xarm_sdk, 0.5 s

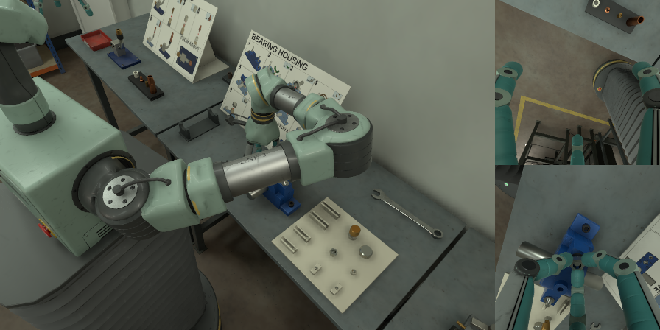R 438 -195 98, 0 0 -100, 98 -20 0, 13, tips 0 -15 146, 13 7 145, -12 7 145. L 379 555 324, 0 0 -100, 65 -76 0, 142, tips 0 82 147, 71 -41 147, -71 -41 147. Base. Camera -93 -565 792, 52 41 -75, 62 -78 0
right.set_servo_cartesian([437.8, -195.0, 97.9, -180.0, 0.2, 78.6])
right.set_gripper_position(80)
right.move_thumb(0.0, -15.2, 146.0)
right.move_index(12.8, 7.2, 145.5)
right.move_middle(-12.0, 7.3, 145.4)
left.set_servo_cartesian([378.8, 555.1, 324.1, 179.9, 0.2, 40.5])
left.set_gripper_position(850)
left.move_thumb(0.0, 82.0, 146.6)
left.move_index(71.1, -41.0, 146.5)
left.move_middle(-71.1, -41.0, 146.5)
base.move(0.0, 0.0, 0.0)

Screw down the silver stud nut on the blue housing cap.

right.set_servo_cartesian([437.6, -194.7, 97.8, -179.9, 0.4, 13.2])
right.set_gripper_position(0)
right.move_thumb(0.0, -10.4, 144.1)
right.move_index(7.3, 4.8, 142.9)
right.move_middle(-7.9, 3.6, 143.4)
left.set_servo_cartesian([378.7, 554.9, 324.3, 179.9, 0.2, 40.5])
base.move(-0.1, 0.0, 0.0)
